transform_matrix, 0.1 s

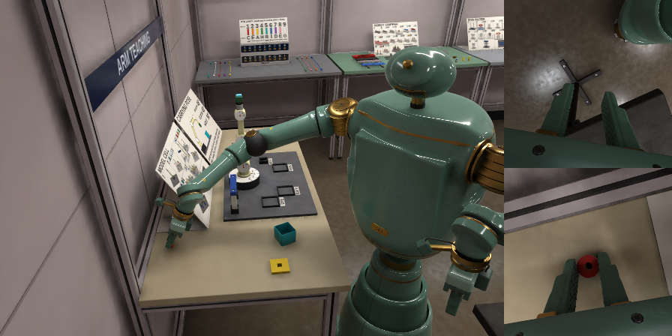R 629 -503 871, 37 -25 -89, -60 -80 -2, 23. L 333 305 1049, -1 0 -100, -98 -21 1, 33. Base. Camera 1003 485 1727, -53 -69 -50, -78 62 -5
right matrix: 0.712 -0.596 0.372 0.629 -0.539 -0.803 -0.254 -0.503 0.450 -0.019 -0.893 0.871; gripper: 0.023
left matrix: 0.213 -0.977 -0.007 0.333 -0.977 -0.213 -0.001 0.305 -0.001 0.007 -1.000 1.049; gripper: 0.033
base: 0.000 0.000 0.000

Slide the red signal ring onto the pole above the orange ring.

right matrix: 0.712 -0.596 0.371 0.630 -0.539 -0.803 -0.254 -0.503 0.449 -0.019 -0.893 0.877; gripper: 0.017
left matrix: 0.213 -0.977 -0.007 0.333 -0.977 -0.213 0.000 0.305 -0.001 0.007 -1.000 1.049
